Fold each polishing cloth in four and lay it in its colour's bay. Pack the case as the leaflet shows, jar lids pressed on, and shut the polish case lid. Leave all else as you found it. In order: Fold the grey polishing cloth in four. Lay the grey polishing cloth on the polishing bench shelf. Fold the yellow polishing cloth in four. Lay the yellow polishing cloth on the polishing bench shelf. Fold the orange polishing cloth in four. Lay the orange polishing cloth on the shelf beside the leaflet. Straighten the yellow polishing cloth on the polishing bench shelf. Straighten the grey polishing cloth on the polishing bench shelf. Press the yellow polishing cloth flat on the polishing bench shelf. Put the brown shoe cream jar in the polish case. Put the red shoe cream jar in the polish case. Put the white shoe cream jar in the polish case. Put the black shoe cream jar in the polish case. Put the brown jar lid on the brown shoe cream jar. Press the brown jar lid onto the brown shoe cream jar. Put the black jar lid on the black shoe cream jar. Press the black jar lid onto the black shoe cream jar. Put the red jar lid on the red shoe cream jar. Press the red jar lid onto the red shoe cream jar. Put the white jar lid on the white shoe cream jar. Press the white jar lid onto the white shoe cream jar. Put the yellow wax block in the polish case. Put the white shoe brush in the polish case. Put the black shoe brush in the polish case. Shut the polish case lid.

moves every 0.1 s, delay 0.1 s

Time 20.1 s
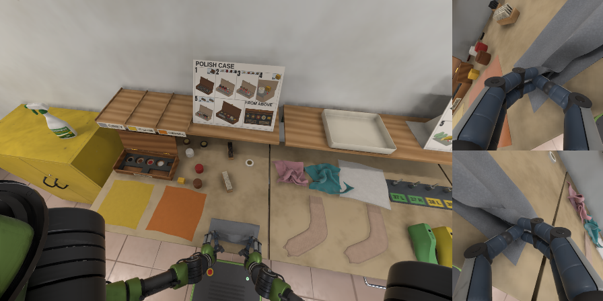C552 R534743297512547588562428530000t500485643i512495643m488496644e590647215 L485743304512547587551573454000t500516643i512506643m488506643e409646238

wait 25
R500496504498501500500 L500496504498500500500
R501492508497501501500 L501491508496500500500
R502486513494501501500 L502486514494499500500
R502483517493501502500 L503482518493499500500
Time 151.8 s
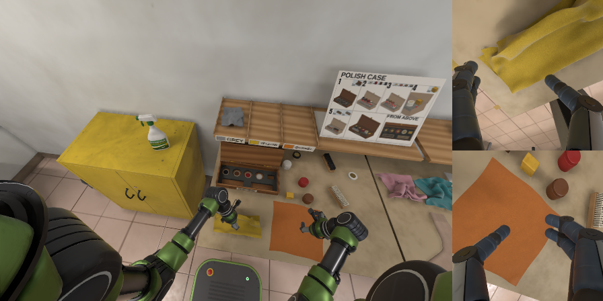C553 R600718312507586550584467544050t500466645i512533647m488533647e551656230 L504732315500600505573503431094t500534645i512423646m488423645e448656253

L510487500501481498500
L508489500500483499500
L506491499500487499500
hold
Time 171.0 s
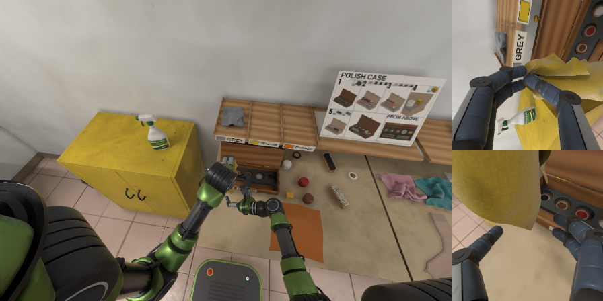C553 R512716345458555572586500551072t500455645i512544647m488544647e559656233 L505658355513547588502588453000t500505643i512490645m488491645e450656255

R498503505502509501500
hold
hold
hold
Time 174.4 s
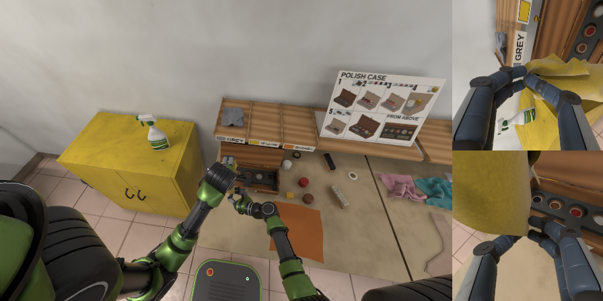C553 R512717347466553578592500540000t500492645i512509647m488505647e559656232 L505658355513547587502588453000t500505643i512490645m488491645e450656255

Rt500506500i500494500
Ri500494500
Rt500506497i500496498m500493497
Rt500510495i500492496m500490496
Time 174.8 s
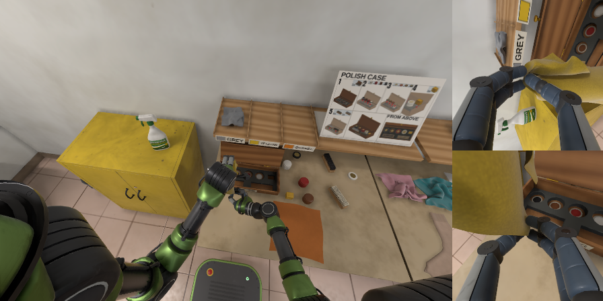C553 R512717347466553578592500540000t500494647i512505648m488505648e559656232 L505658355513547587502588453000t500505643i512490645m488491645e450656255

Rt500512494i500491495m500489495
hold
Ri500491496
hold
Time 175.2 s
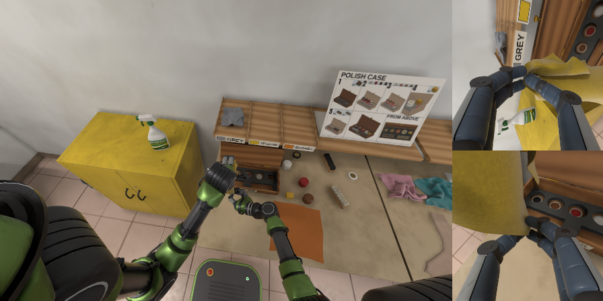C553 R512717347466553578592500540000t500494646i512505648m488504648e559656232 L505658355513547587502588453000t500505643i512490645m488491645e450656255

hold
hold
hold
hold
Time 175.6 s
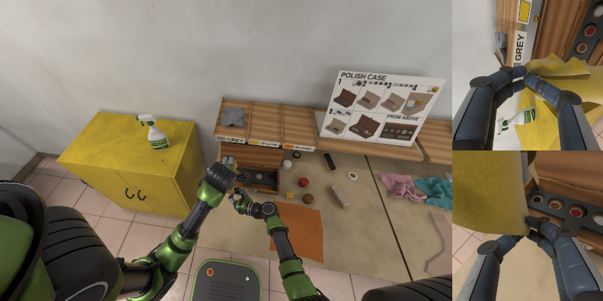C553 R512717347466553578592500540000t500494646i512505648m488504648e559656232 L505658355513547587502588453000t500505643i512490645m488491645e450656255

hold
hold
hold
hold
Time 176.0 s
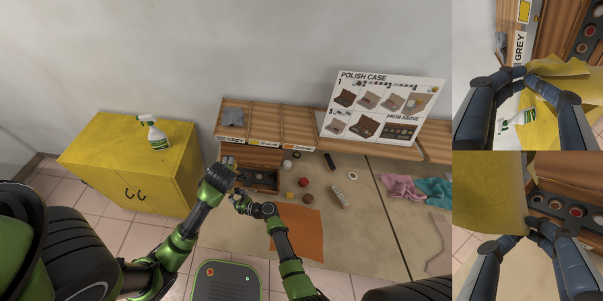C553 R512717347466553578592500540000t500494646i512505648m488504648e559656232 L505658355513547587502588453000t500505643i512490645m488491645e450656255

hold
hold
hold
hold
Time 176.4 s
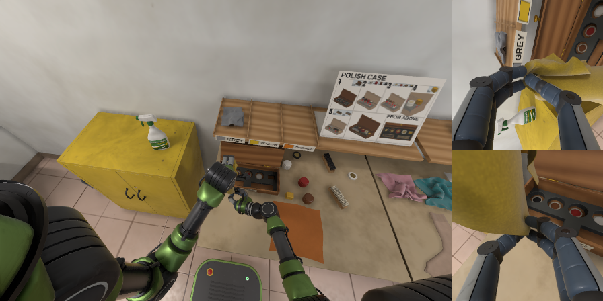C553 R512717347466553578592500540000t500495646i512505648m488504648e559656232 L505658355513547587502588453000t500505643i512490645m488491645e450656255

hold
hold
hold
hold
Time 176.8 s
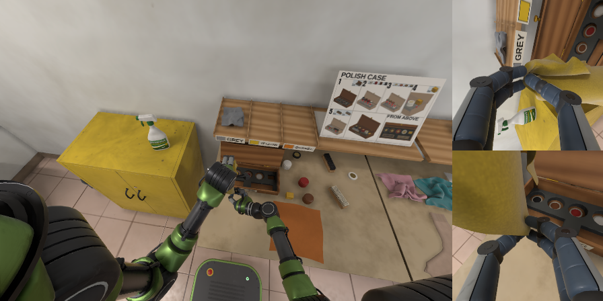C553 R512717347466553578592500540000t500495646i512505648m488504648e559656232 L505658355513547587502588453000t500505643i512490645m488491645e450656255

hold
hold
hold
hold
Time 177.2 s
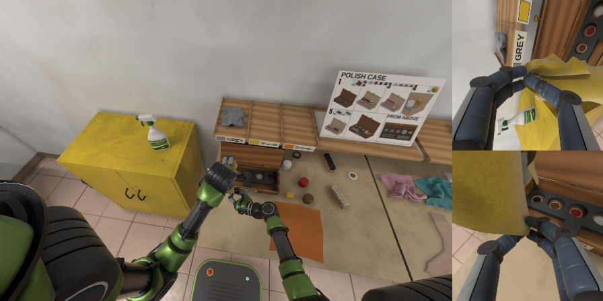C553 R512717347466553578592500540000t500495646i512505648m488504648e559656232 L505658355513547587502588453000t500505643i512490645m488491645e450656255

hold
hold
hold
hold
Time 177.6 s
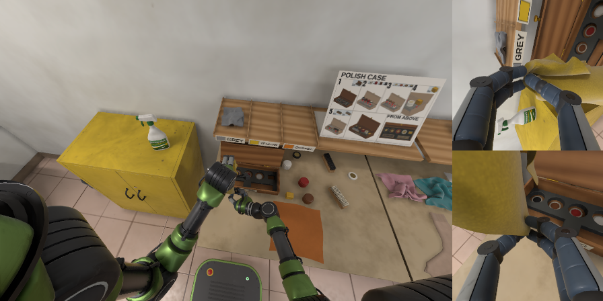C553 R512717347466553578592500540000t500495646i512505648m488504648e559656232 L505658355513547587502588453000t500505643i512490645m488491645e450656255

hold
hold
hold
hold
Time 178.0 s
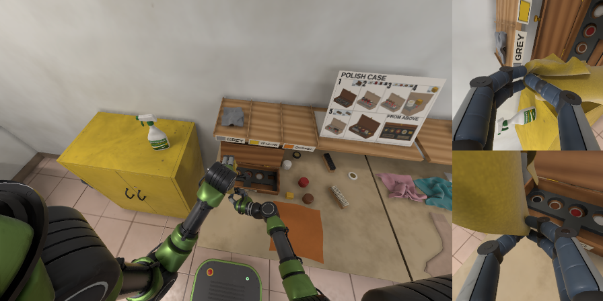C553 R512717347466553578592500540000t500495646i512505648m488504648e559656232 L505658355513547587502588453000t500505643i512490645m488491645e450656255

R503494497499501499500 L497501501
R506487495498503498500 L495503503
R511479492497504497500 L492506505
R514472491497505497500 L490508506
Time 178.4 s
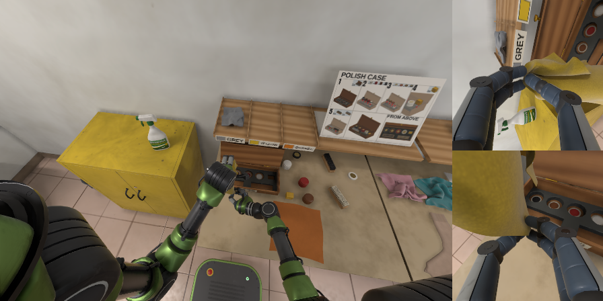C553 R513716347467554578592499539000t500495646i512505648m488504648e559656230 L505659356513547588502588453000t500505643i512490645m488491645e450656254

R517470489496506496500 L489509507
R518468490496507496500 L488510507
R519468490496507495500 L489511507
R519468490496506495500 L490511507
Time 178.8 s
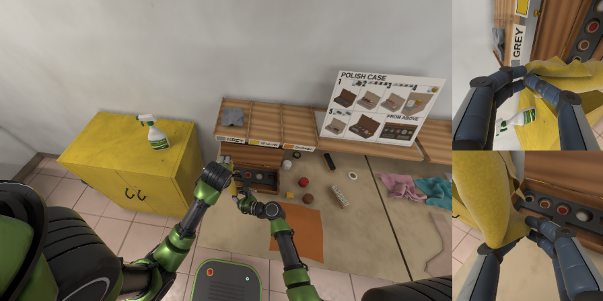C553 R518707344474558577594497533000t500495646i512505648m488504648e560655223 L502661358513547588502588453000t500505643i512490645m488491645e449656254

R518468490496505495500 L492511507499500500500
R517468489497504495500 L493512506
R515467489498503494500 L494512505499500499500
R514467489499501493500 L495512504
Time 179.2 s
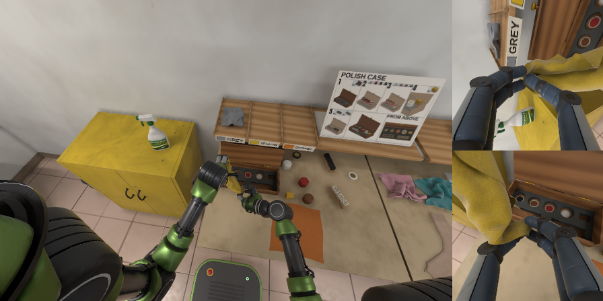C553 R524698341481563576596494529000t500495646i512505648m488504648e560654218 L499665361513547587501588452000t500505643i512490645m488491645e449656253

R513466490499499492500 L496513502499499499500
R512465491500498491500 L498513502
R512465491500498491500 L500514502498499499500
R512465490500498491500 L501515502
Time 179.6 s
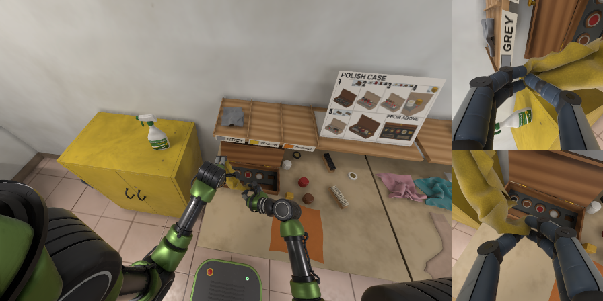C553 R528688338487565575595487528000t500495646i512505648m488504648e560653215 L498669362513548587503587451000t500505643i512490645m488491645e448656252

R512465490500497491500 L502515501498499499500
R511465489500497491500 L502516501498499499500
R510465489500497491500 L502516501498500499500
R510465490500497491500 L502516501498500499500
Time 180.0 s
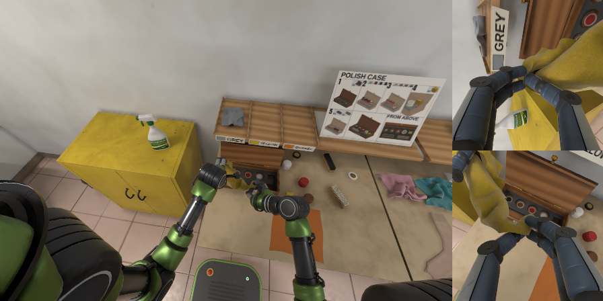C553 R532677335491566575592478531000t500495646i512505648m488504648e560653215 L498674363513550586504586450000t500505643i512490645m488491645e449656253

R511465491500497491500 L502517501498500499500
R511466491500497491500 L502516501498499499500
R510470492500498492500 L502514501498499499500
R507476493500499494500 L502510501
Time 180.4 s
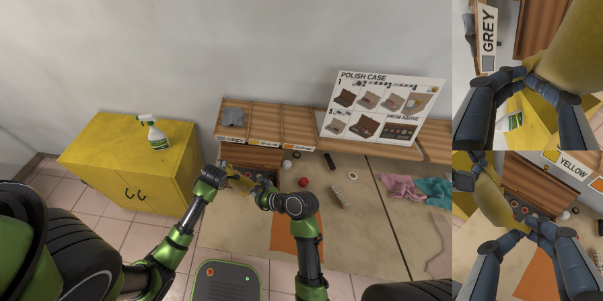C553 R536664332495566575588468534000t500495646i512505647m488504648e559654217 L499681364513552585505585447000t500505643i512490645m488491645e449656253

R505485495500499496500
R502492497 L500503499
hold
hold
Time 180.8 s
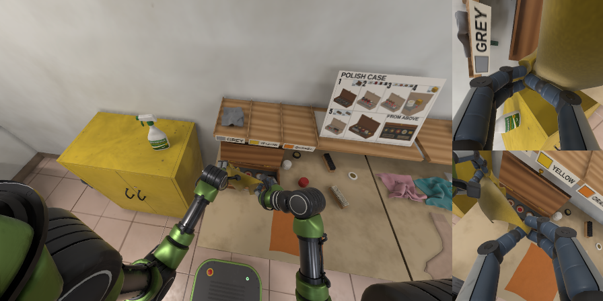C553 R538658331498567574586463536000t500495646i512505647m488504648e559654219 L499683364513553584506584446000t500505643i512490645m488491645e449656253

hold
hold
hold
hold
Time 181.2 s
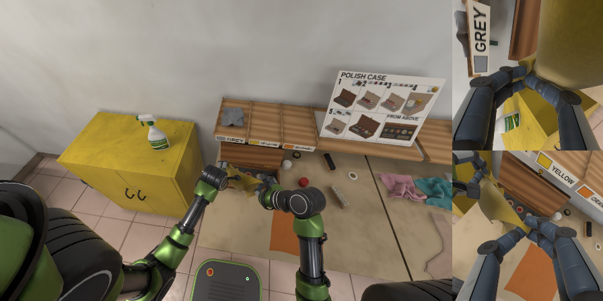C553 R538658331498567574586463536000t500495646i512505647m488504648e559654219 L499684364513553584506584446000t500505643i512490645m488491645e449656253

hold
hold
hold
hold
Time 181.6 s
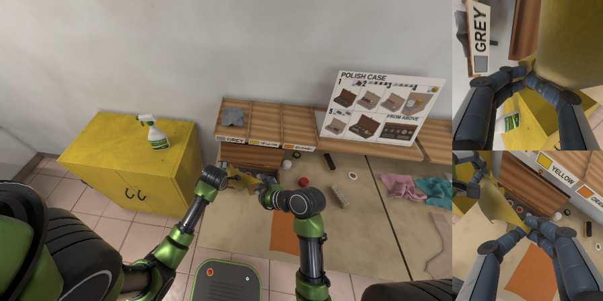C553 R538658331498567574586463536000t500495646i512505647m488504648e559654219 L499684364513553584506584446000t500505643i512490645m488491645e449656253

hold
hold
hold
hold
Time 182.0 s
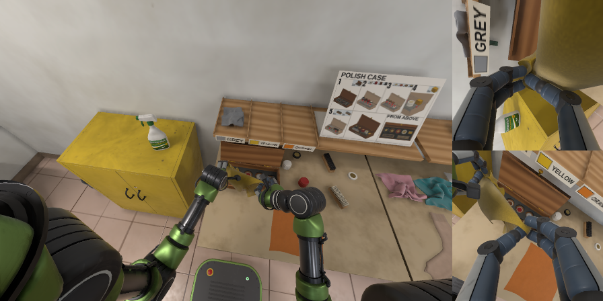C553 R538658331498567574586463536000t500495646i512505647m488504648e559654219 L499684364513553584506584446000t500505643i512490645m488491645e449656253

hold
hold
hold
hold
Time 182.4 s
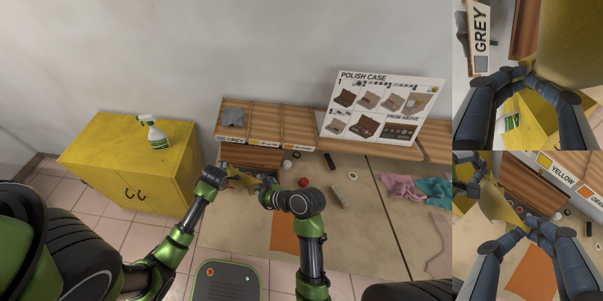C553 R538658331498567574586463536000t500495646i512505647m488504648e559654219 L499683364513553584506584446000t500505643i512490645m488491645e449656253

hold
hold
hold
hold
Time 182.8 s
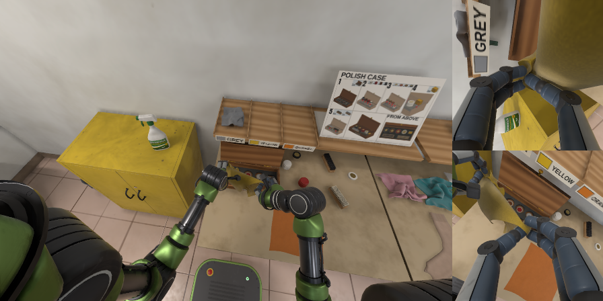C553 R538658331498567574586463536000t500495646i512505647m488504648e559654219 L499684364513553584506584446000t500505643i512490645m488491645e449656253

hold
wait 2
R499498500501500498500 L504504496499500499500
R499496502502499497500 L509510492497499499500
R498494503503498494500 L516518486495498498500
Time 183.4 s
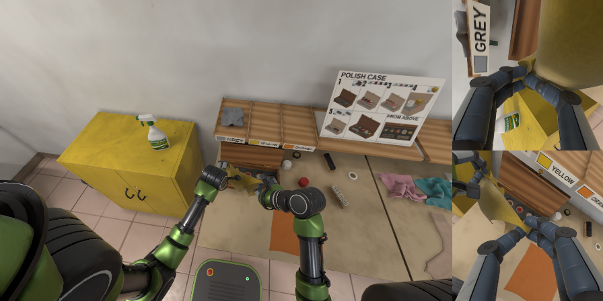C553 R538658331498567575585462536000t500495646i512505647m488504648e559654219 L500684364513553584506584446000t500505643i512490645m488491645e449656253

R497492505504497493500 L521523483494497497500
R496492506504497492500 L524526481494497497500
R496492506504497491500 L524528480494497497500
R496492507504496491500 L524529480494497497500i500502500
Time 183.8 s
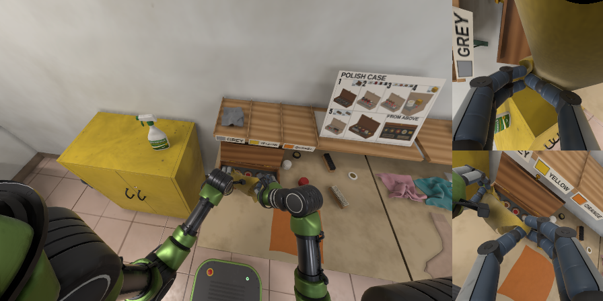C553 R538656333501564577582455536000t500495646i512505647m488504648e560655222 L506691360512557581510580442000t500505643i512490645m488491645e449656254

R497491507505496491500 L523529481494497496500
R497493505504497493500 L519525484494498497500
R497495503503498494500 L515519487495499497500m500503499
R498496501 L509512492
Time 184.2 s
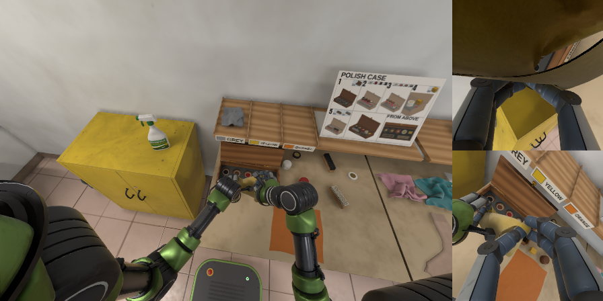C553 R537654335504560580575446537000t500495646i512504647m488504648e560655224 L513700354511562577515576437000t500505643i512491645m488491645e450656254

hold
Li500503499
L500501499500500500500
hold
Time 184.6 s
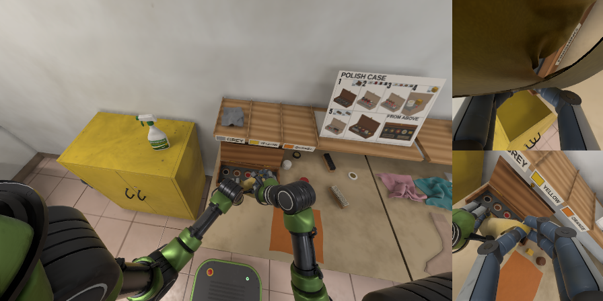C553 R536653336505559581573443537000t500494646i512504647m488504648e560655225 L515703352512564576516574435000t500504643i512491645m488491645e450656255

hold
hold
L499499499
L497500499t500502501i500498500m500498501
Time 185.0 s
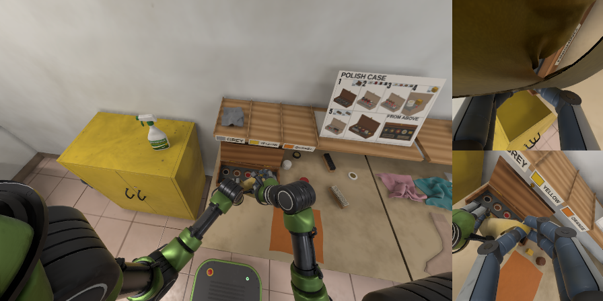C553 R536653336505559581573443537000t500494646i512504647m488504648e561655225 L516703352512564576516574435000t500505643i512491645m488491645e450656255

L494500498t500519504i500484502m500484503
L492500497t500533504i500470502m500470503
L490499496t500538502i500470501m500470501
L487500494500498496500t500535499i500477500m500476499
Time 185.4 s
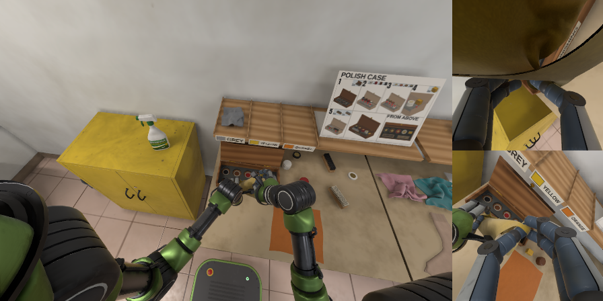C553 R536653336505559581573443537000t500494646i512504647m488504648e560655225 L514703352512564576516574435021t500517645i512479647m488479647e450656254

L483500491499496492500t500527497i500488499
L477500487499494486500t500521497
L472499484499492482500
L468498482499491480500
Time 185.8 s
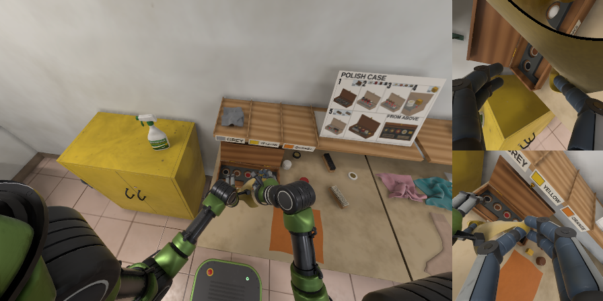C553 R536653336505559581573443537000t500494647i512504647m488503648e560655225 L510702349515564575524572435076t500550644i512457647m488456647e446656249

L467497481499491479500t500505500
L468497481499492479500t500502500
R500498499 L471498481499492479500t500499501
L476499482499494478500t500497501
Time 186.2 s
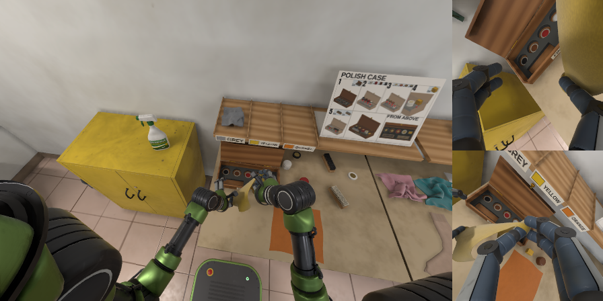C553 R536653336505559581573443537000t500494647i512504647m488503648e561655225 L501701344522561576546562436082t500555643i512456647m488456646e440654236

L482500483499496478500t500496502
L489501485499498478500t500495501
L497500487499501479500t500494501
L502502487498502478500t500495500
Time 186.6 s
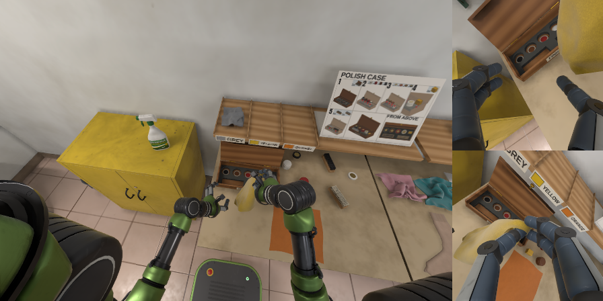C553 R536653336505558581573443537000t500494647i512504647m488503648e561655226 L495701339531557576562548438079t500552645i512456647m488456646e440651225

L504503487498503477500
L505504487498504476500t500498500
L505504487498504476500
L505503487498504476500
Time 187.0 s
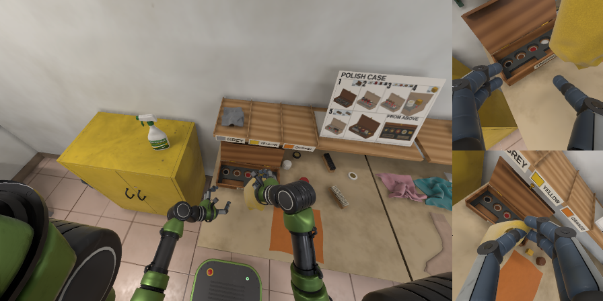C553 R536653336505559581573443537000t500494647i512504647m488503648e561655226 L496702334548548573571527435073t500546645i512456647m488456646e444651222

L505502487498503477500
L504502489498503480500
L503501492498502484500
L502501495
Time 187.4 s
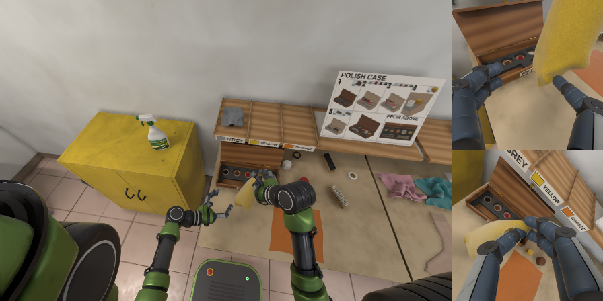C553 R536653336505559581573443537000t500494647i512504647m488503648e561655226 L498703330562536570573507432073t500546645i512456647m488456646e448651223

hold
hold
hold
hold
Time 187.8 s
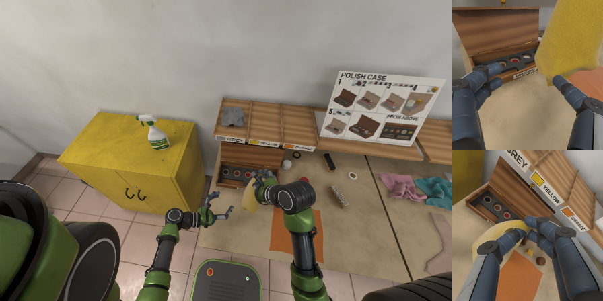C553 R536653336505559581573443537000t500494647i512504647m488503648e561655226 L499703329565531569573500431073t500546645i512456647m488456646e449651224

hold
hold
hold
hold
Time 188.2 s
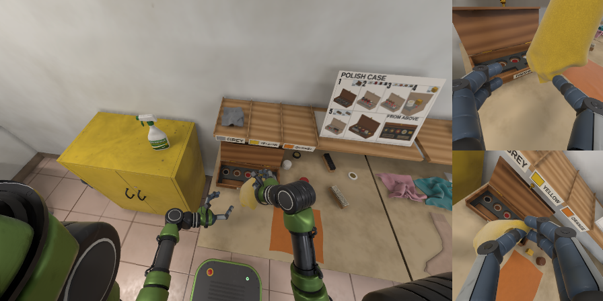C553 R536653336505559581573443537000t500494647i512504647m488503648e561655226 L499703329565531569573500431073t500546645i512456647m488456646e449651224

hold
hold
hold
hold
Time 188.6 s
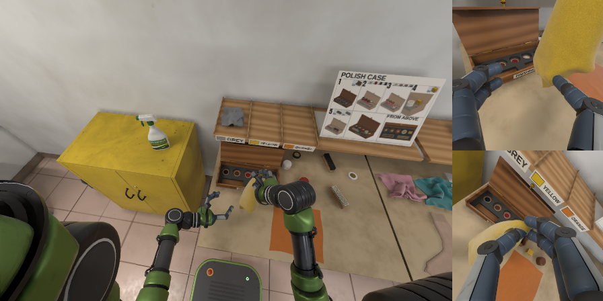C553 R536653336505559581573443537000t500494647i512504647m488503648e561655226 L499703329565531569573500431073t500546645i512456647m488456646e449651224

hold
hold
hold
hold
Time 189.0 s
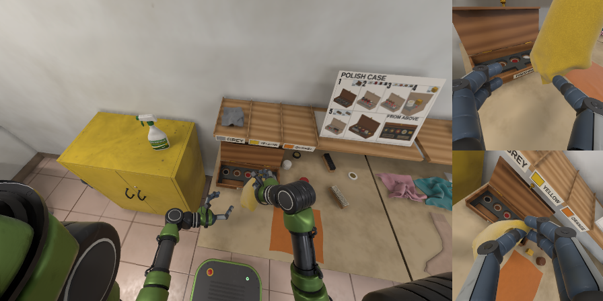C553 R536653336505559581573443537000t500494647i512504647m488503648e561655226 L499703329565531569573500431073t500546645i512456647m488456646e449651224

hold
hold
hold
hold
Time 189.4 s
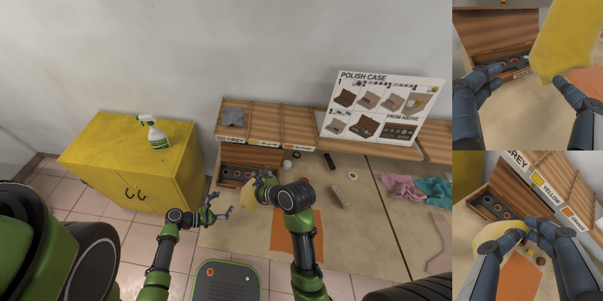C553 R536653336505559581573443537000t500494647i512504647m488503648e561655226 L499703329565531569573500431073t500546645i512456647m488456646e449651224

hold
hold
hold
hold
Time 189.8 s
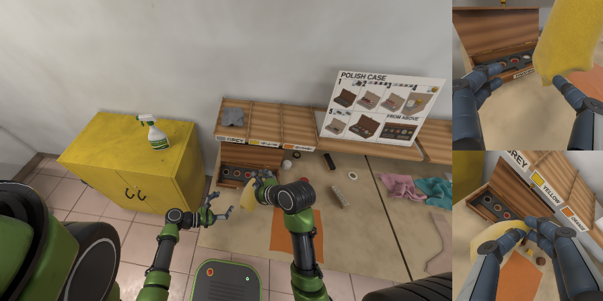C553 R536653336505559581573443537000t500494647i512504647m488503648e561655226 L499703329565531569573500431073t500546645i512456647m488456646e449651224

hold
hold
hold
hold
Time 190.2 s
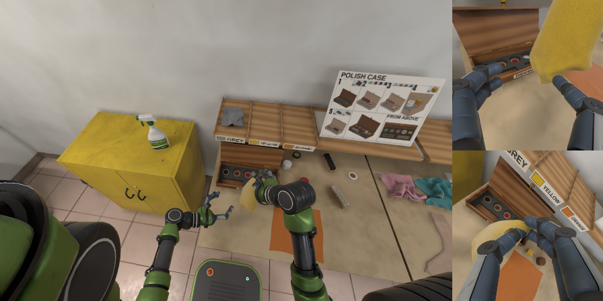C553 R536653336505559581573443537000t500494647i512504647m488503648e561655226 L499703329565531569573500431073t500546645i512456647m488456646e449651224

hold
hold
hold
hold
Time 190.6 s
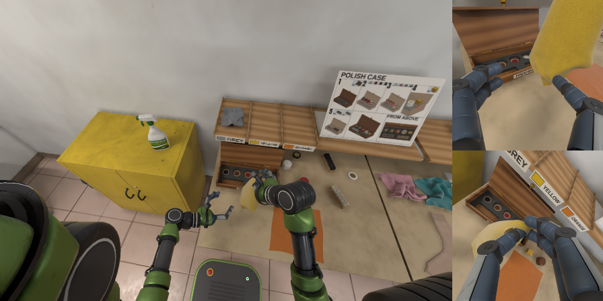C553 R536653336505559581573443537000t500494647i512504647m488503648e561655226 L499703329565531569573500431073t500546645i512456647m488456646e449651224

hold
hold
hold
hold
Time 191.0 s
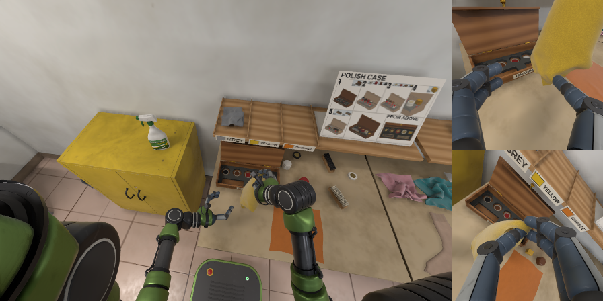C553 R536653336505559581573443537000t500494647i512504647m488503648e561655226 L499703329565531569573500431073t500546645i512456647m488456646e449651224

hold
hold
hold
hold
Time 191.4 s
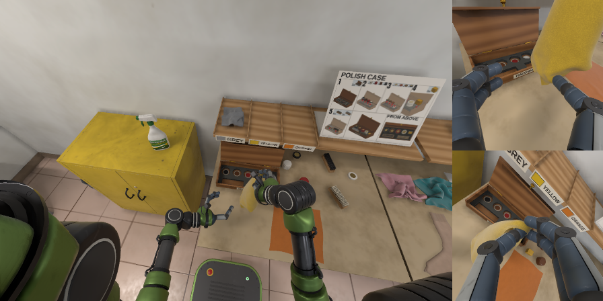C553 R536653336505559581573443537000t500494647i512504647m488503648e561655226 L499703329565531569573500431073t500546645i512456647m488456646e449651224

hold
hold
hold
hold
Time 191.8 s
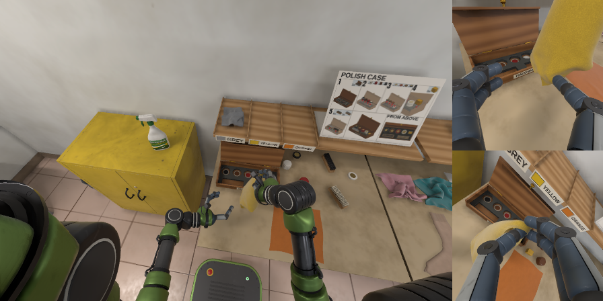C553 R536653336505559581573443537000t500494647i512504647m488503648e561655226 L499703329565531569573500431073t500546645i512456647m488456646e449651224

hold
hold
hold
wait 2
R500500500499503503500
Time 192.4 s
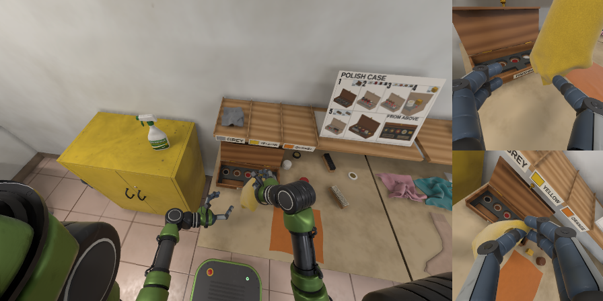C553 R536653336505559581573443537000t500494647i512504647m488503648e561655226 L499703329565531569573500431073t500546645i512456647m488456646e449651224

R501500500498506506500
R501500501497510509500
R501500502496513512500
R501499503496515514500
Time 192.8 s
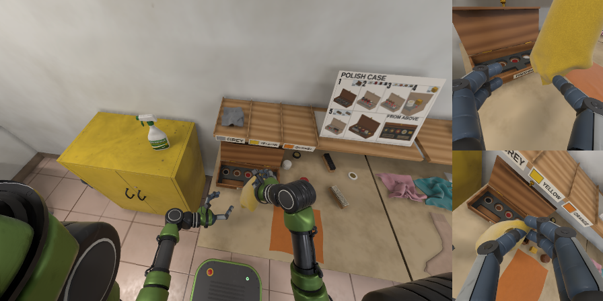C553 R537653336507561579579449533000t500494647i512504647m488503648e560655226 L499703329565531569573500431073t500546645i512456647m488456646e449651224

R501499503495516515500
R501500502495516515500
R501500502495516515500
R501500502495516515500
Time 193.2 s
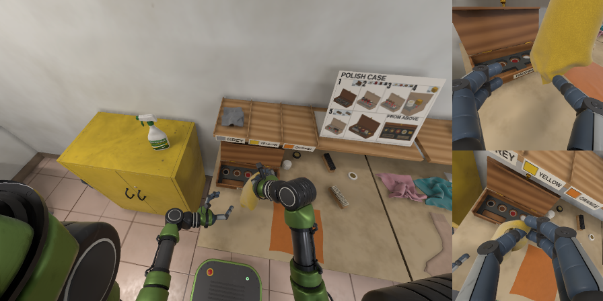C553 R537653337510567574591464520000t500494647i512504647m488503647e560656228 L499703329565531569573500431073t500546645i512456647m488456646e449651224

R501500502495516515500 L500499499
R501500502495516515500
R501500502495515515500
R501500502495516515500
